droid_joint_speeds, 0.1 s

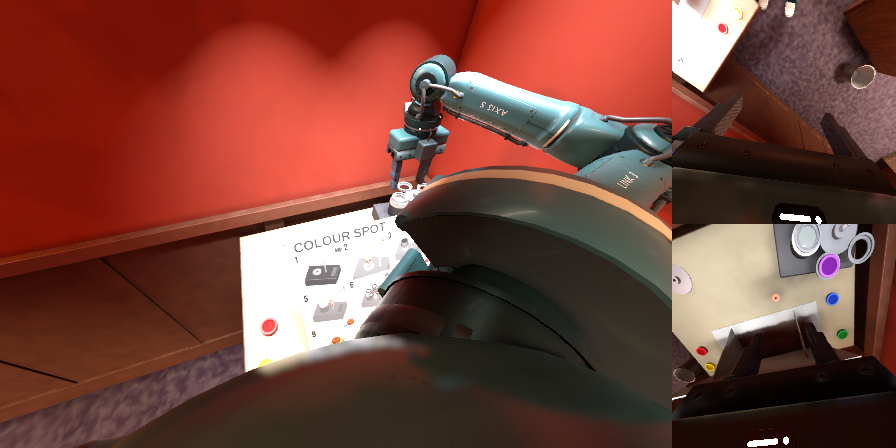R joints 90 113 -77 118 -86 101 40, 245 -520 286, 1 -4 -100, -56 -83 3, 58. L joints 128 34 -94 86 -59 109 -124, 435 165 489, 0 0 -100, 0 100 0, 110. Torso joints 503. Base. Head -50 44. Camera 82 -63 584, 46 -55 -70, -77 -64 0

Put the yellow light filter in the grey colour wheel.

[0.14, -0.23, 0.17, 0.66, 0.23, 0.15, 0.72, 0.47, -0.01, 0.00, 0.00, -0.01, 0.00, 0.00, 0.00, 0.00, 0.001, 0.000, 0.000, 0.00, 0.00, 0.00]
